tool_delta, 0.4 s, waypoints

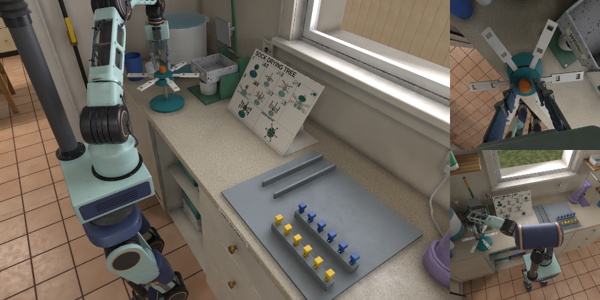R -285 588 1333, 0 100 0, 99 0 14, 44. Base. Camera 793, 0 63 78, 100 0 0

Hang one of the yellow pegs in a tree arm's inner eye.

R500500447500499492500 B500500500
